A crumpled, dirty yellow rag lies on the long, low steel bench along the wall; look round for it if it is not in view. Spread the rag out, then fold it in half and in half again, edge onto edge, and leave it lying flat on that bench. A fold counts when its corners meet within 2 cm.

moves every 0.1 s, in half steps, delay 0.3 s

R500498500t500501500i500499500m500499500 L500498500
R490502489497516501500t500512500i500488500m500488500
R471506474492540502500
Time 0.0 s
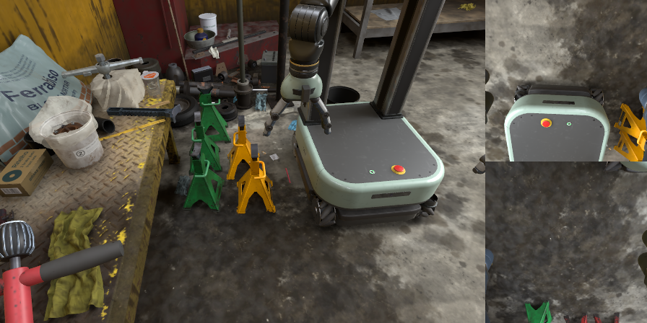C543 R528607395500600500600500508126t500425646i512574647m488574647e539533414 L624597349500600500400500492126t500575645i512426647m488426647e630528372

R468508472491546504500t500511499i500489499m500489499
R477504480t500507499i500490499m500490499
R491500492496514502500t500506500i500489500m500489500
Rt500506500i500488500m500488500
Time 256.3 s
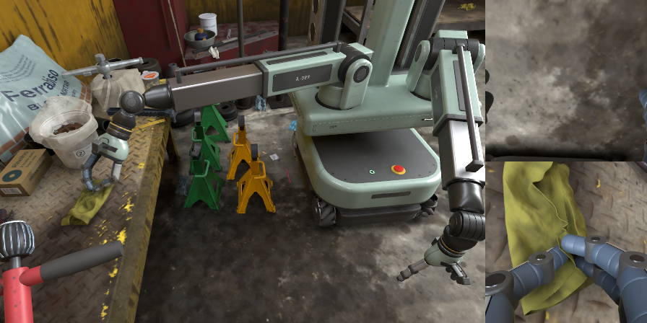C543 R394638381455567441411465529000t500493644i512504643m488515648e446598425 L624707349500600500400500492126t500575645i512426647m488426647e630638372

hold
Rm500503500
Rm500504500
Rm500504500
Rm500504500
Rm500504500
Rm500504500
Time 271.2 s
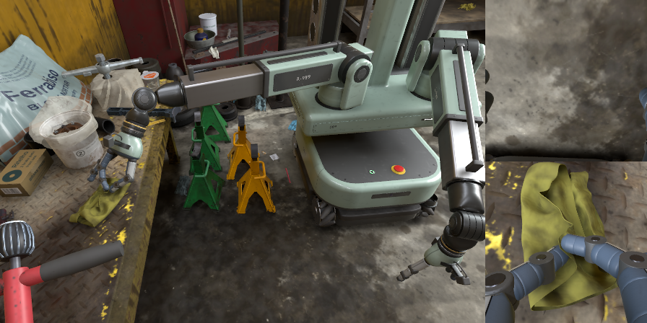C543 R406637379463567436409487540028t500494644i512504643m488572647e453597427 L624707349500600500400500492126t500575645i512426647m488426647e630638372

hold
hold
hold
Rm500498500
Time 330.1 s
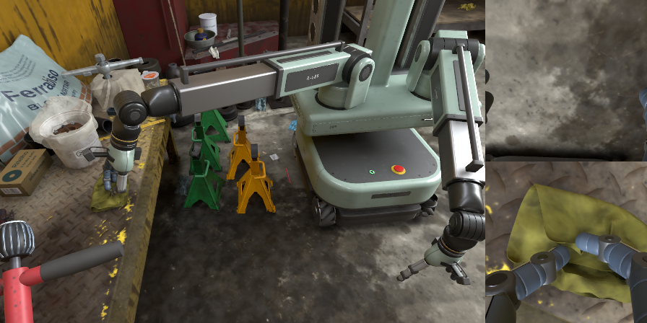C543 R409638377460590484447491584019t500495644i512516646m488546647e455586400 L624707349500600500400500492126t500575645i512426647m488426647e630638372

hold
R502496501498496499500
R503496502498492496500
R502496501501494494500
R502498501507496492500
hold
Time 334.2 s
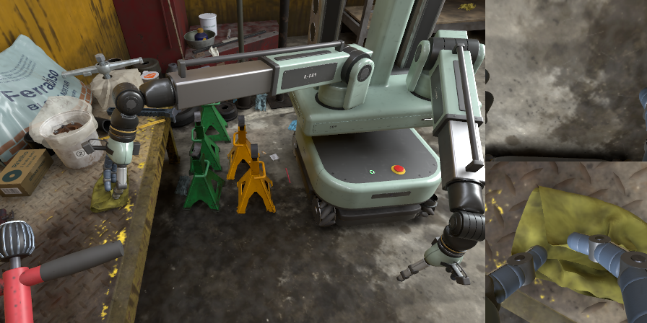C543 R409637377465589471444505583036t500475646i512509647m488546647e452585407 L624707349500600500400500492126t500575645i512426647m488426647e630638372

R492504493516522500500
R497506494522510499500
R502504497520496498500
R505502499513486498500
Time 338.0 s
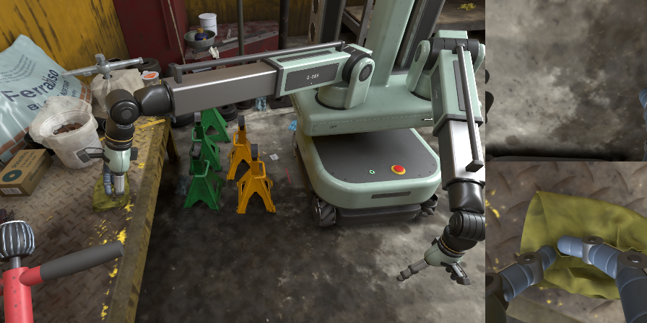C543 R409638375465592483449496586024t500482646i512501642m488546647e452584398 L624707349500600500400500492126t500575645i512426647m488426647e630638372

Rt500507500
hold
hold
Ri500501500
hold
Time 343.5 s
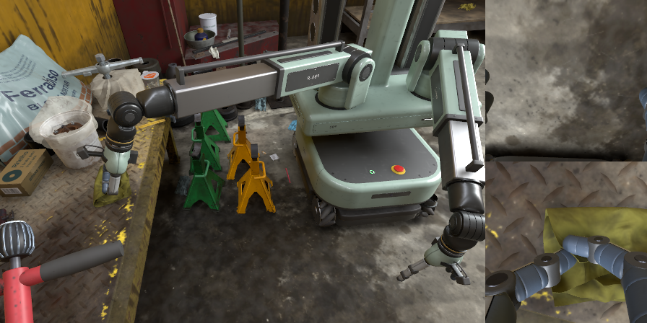C543 R407637375460590484463500593019t500500639i512506642m488566648e453585398 L624707349500600500400500492126t500575645i512426647m488426647e630638372

hold
R502496501500494500500
R503496499500480500500
R504496498500468500500
R505498496500460500500
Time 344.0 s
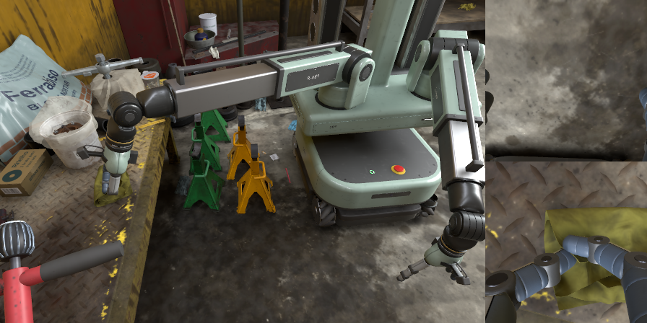C543 R407638375460590484463500593022t500500639i512506642m488573647e453585398 L624707349500600500400500492126t500575645i512426647m488426647e630638372

R505498496500458500500
R505498496500458500500
R505496496500458500500
R505496496500458500500
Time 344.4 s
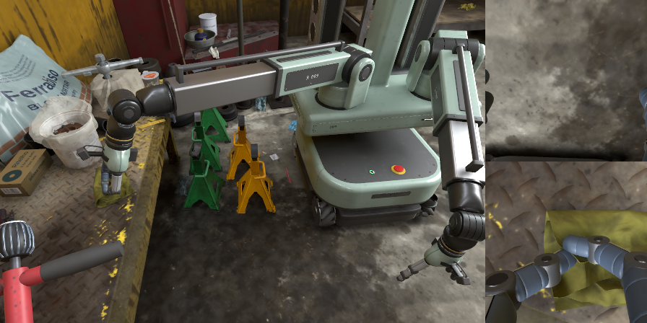C543 R408637374463590478450500587022t500501639i512505642m488574647e452585400 L624707349500600500400500492126t500575645i512426647m488426647e630638372

R505496496500458500500
R503498495498458499500
R502498497498466499500
hold
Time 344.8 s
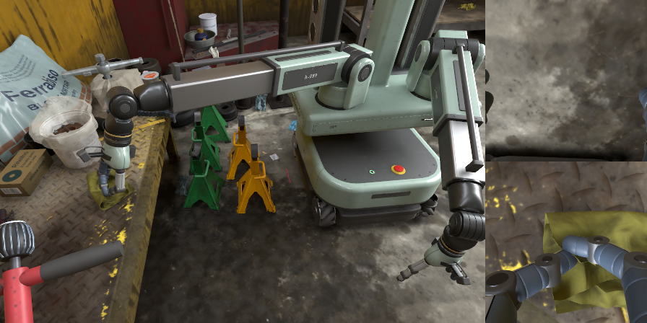C543 R409638373469590470430500572021t500501639i512505641m488574647e450585404 L624707349500600500400500492126t500575645i512426647m488426647e630638372

R501496498499490502500
hold
hold
R502498501500500500500
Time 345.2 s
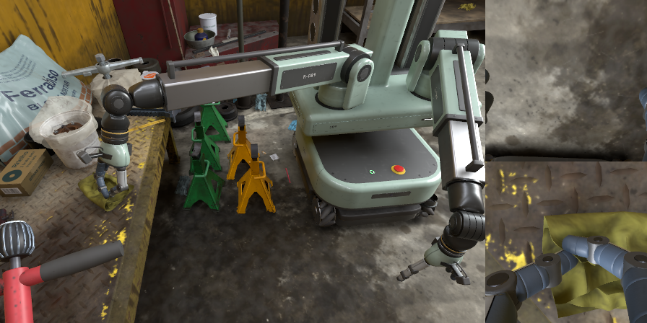C543 R409638373476590464417501556021t500502639i512505641m488574647e446585406 L624707349500600500400500492126t500575645i512426647m488426647e630638372

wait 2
R500496500t500498502i500496500m500498499
hold
Ri500496500m500498499
Rm500495500
Rm500495501
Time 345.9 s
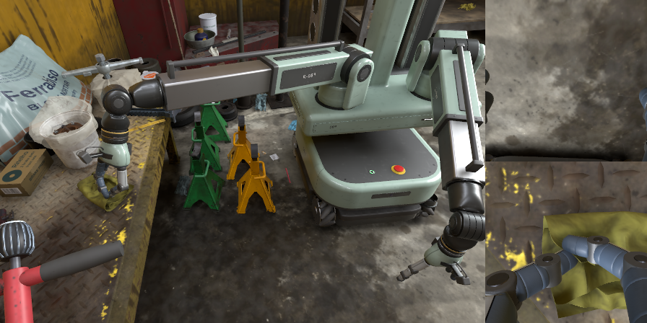C543 R409638373476590463417500555020t500501639i512505642m488572646e446585406 L624707349500600500400500492126t500575645i512426647m488426647e630638372

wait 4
R503498502497488501500
R504498505495478501500
R503496506492468502500
R502496508489466503500
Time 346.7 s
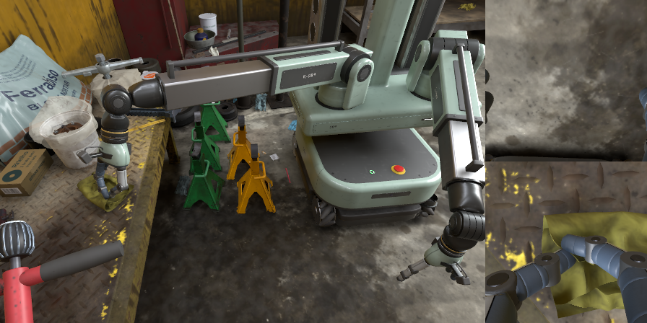C543 R409637373476590463417500555018t500500640i512504643m488566647e446585406 L624707349500600500400500492126t500575645i512426647m488426647e630638372

R504496509486464504500
R505496507487466506500
R504494505499476513500
R503492502513492521500
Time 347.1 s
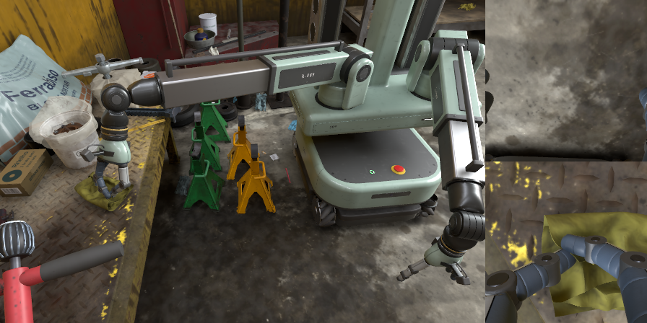C543 R410637373481588457409501542018t500500640i512504643m488566647e444586410 L624707349500600500400500492126t500575645i512426647m488426647e630638372

R504492498519510523500
R505494496519526518500
R505494496517536515500
R505494496515540514500
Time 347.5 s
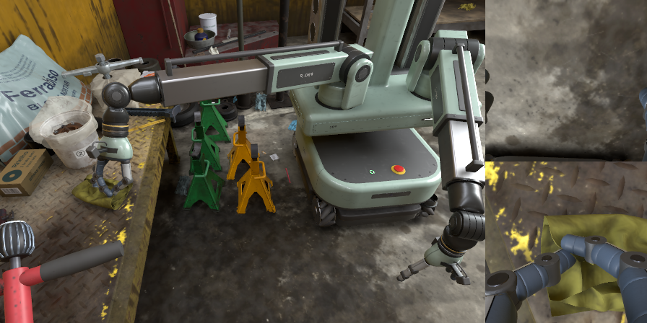C543 R410637374482586452404496528018t500500640i512504643m488566647e444587413 L624707349500600500400500492126t500575645i512426647m488426647e630638372

R504494498510540511500
R504496498506538506500
R502496497503536502500
R502496497502536501500
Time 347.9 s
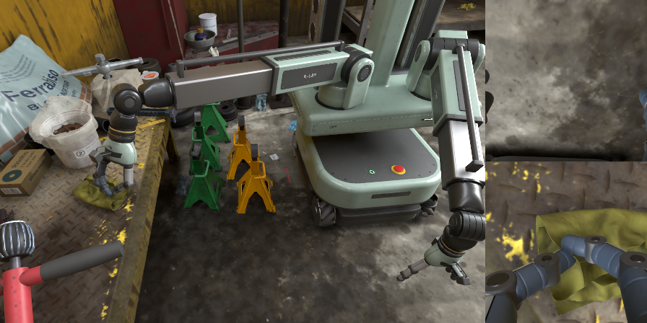C543 R410637374467588466411484543018t500500640i512504643m488566647e452585406 L624707349500600500400500492126t500575645i512426647m488426647e630638372

R502496497500536500500
R503496495500536500500
R502496497498538499500
R502496497497542498500
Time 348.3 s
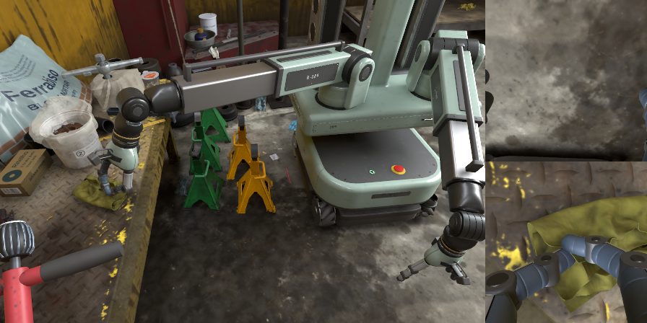C543 R410636374459588477423480561019t500500641i512504643m488566647e457585401 L624707349500600500400500492126t500575645i512426647m488426647e630638372

R502496497495544497500
R502496497493544496500
R502496497493542496500
R502496497493540496500
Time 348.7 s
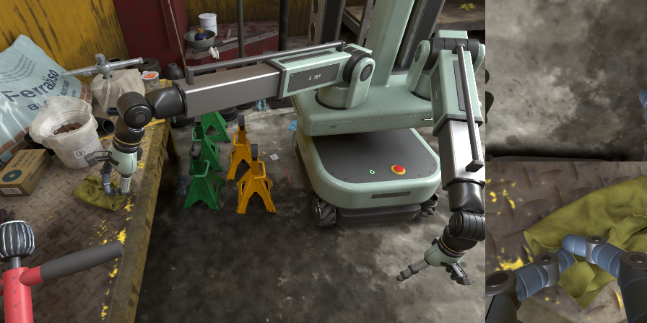C543 R411636373455588485438481576019t500499641i512505643m488566647e459585396 L624707349500600500400500492126t500575645i512426647m488426647e630638372

R500496496493540496500
R500496496492540498500
R499496497491540499500
R501496498490538501500
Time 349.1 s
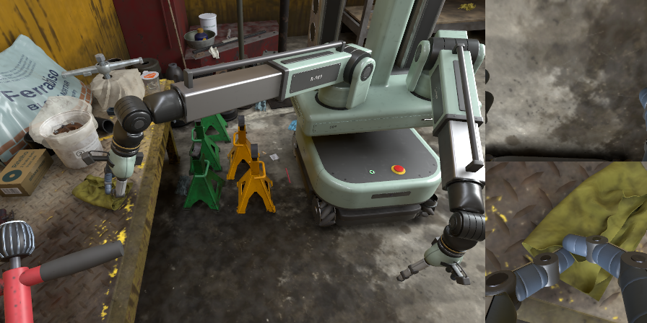C543 R411636373455589493459486590020t500499641i512505644m488566647e459585391 L624707349500600500400500492126t500575645i512426647m488426647e630638372

R501498498488538500500
R502498497488536500500
R500498496491526499500
hold
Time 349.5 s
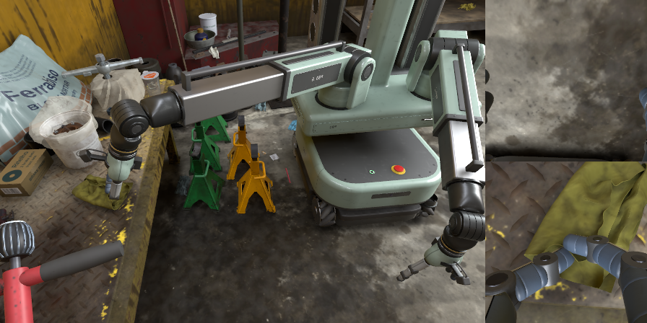C543 R411636373455589499480491598020t500498641i512506644m488566647e458584388 L624707349500600500400500492126t500575645i512426647m488426647e630638372

hold
hold
hold
Rm500494500
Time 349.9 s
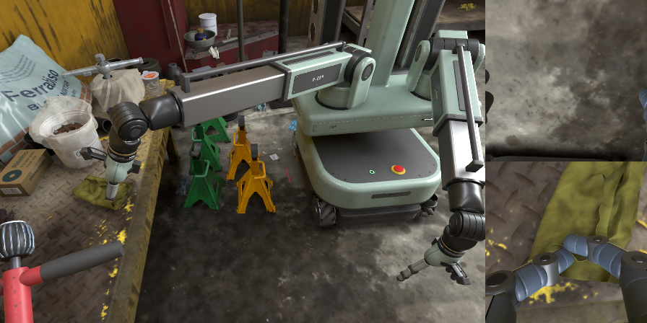C543 R411636372455589501496497600021t500498641i512506644m488566647e458584386 L624707349500600500400500492126t500575645i512426647m488426647e630638372

hold
Rm500494500
Rm500496500
hold
hold
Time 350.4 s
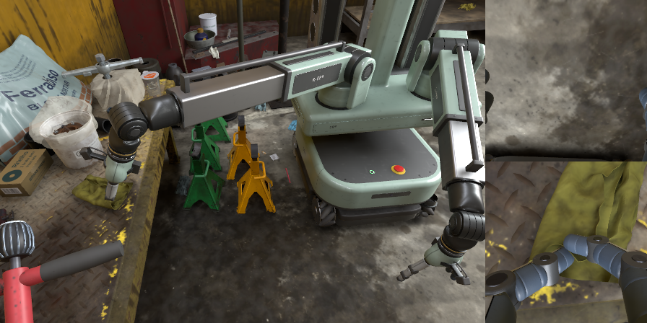C543 R411636372455589502497497600018t500498641i512506644m488560647e458584386 L624707349500600500400500492126t500575645i512426647m488426647e630638372

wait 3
R502498501499510506500
R501498498500520512500
R501500498500526516500
R501500498500528516500
R501498498500530516500
R502498497498528515500
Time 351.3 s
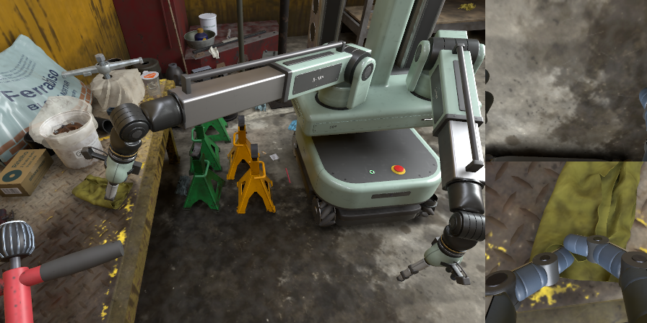C543 R411636372453588503501497600017t500498641i512506644m488558647e459585385 L624707349500600500400500492126t500575645i512426647m488426647e630638372

R501498498493522508500
R500500500487514499500
R500500500482508492500
R499500502479506488500
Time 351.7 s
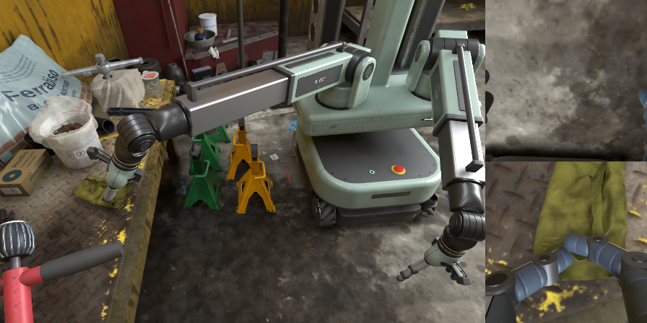C543 R411636372446584511518498598017t500498642i512506644m488558647e463587381 L624707349500600500400500492126t500575645i512426647m488426647e630638372

hold
R500498500
R501498498497500498500
Rm500498499
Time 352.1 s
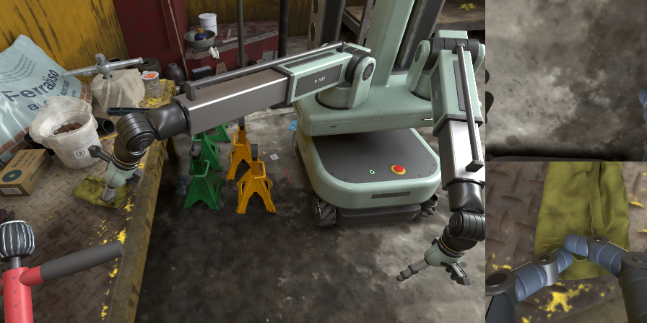C543 R410637372449586508525506597017t500498642i512506644m488558647e461587383 L624707349500600500400500492126t500575645i512426647m488426647e630638372

Rm500497499
Rm500496499
hold
Rm500499501
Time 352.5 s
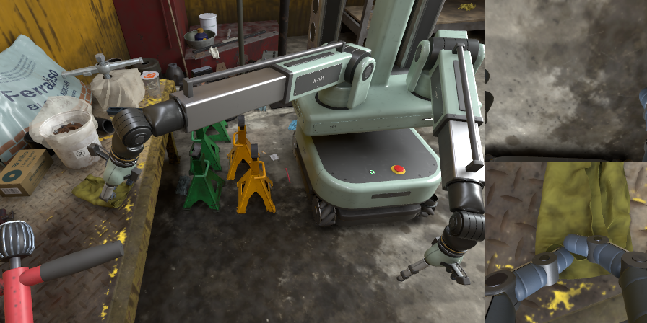C543 R410637372451587505526509596017t500498642i512506644m488558646e460586384 L624707349500600500400500492126t500575645i512426647m488426647e630638372

Rm500502502
hold
Rm500504501
Rm500506500
